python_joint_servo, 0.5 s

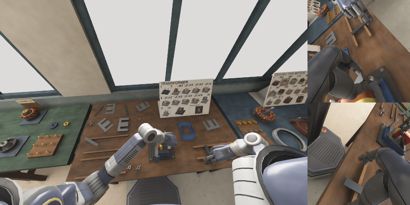R joints -62 -54 72 88 87 -89 -115, 206 -387 853, -2 0 -100, -2 100 0, 96, tips 15 -12 123, 24 105 124, 7 106 126, -10 40 66, -21 39 59. L joints 4 14 -55 97 34 -74 -37, 292 -120 902, 0 -3 -100, 0 100 -3, 6, tips 16 -33 124, 16 -62 126, 7 -45 62, -10 -43 56, -22 -42 51. Torso joints 680. Base. Camera 109 -10 1541, 65 -7 -76, -10 -99 0
right.servo_j([-1.081, -0.947, 1.248, 1.531, 1.519, -1.561, -2.005])
right.gripper.move(0.096)
right.move_thumb(0.015, -0.012, 0.123)
right.move_index(0.024, 0.105, 0.124)
right.move_middle(0.007, 0.106, 0.126)
right.move_ring(-0.010, 0.040, 0.066)
right.move_little(-0.021, 0.039, 0.059)
left.servo_j([0.069, 0.241, -0.960, 1.701, 0.598, -1.287, -0.643])
left.gripper.move(0.006)
left.move_thumb(0.016, -0.033, 0.124)
left.move_index(0.016, -0.062, 0.126)
left.move_middle(0.007, -0.045, 0.062)
left.move_ring(-0.010, -0.043, 0.056)
left.move_little(-0.022, -0.042, 0.051)
torso.move(0.680)
base.move(0.000, 0.000, 0.000)

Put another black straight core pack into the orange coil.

right.move_index(0.024, 0.106, 0.124)
right.move_ring(-0.010, 0.040, 0.065)
left.servo_j([0.084, 0.196, -0.962, 1.636, 0.588, -1.220, -0.712])
left.gripper.move(0.000)
left.move_thumb(0.017, -0.044, 0.121)
left.move_index(0.018, -0.049, 0.122)
left.move_middle(0.006, -0.045, 0.063)
left.move_ring(-0.010, -0.044, 0.055)
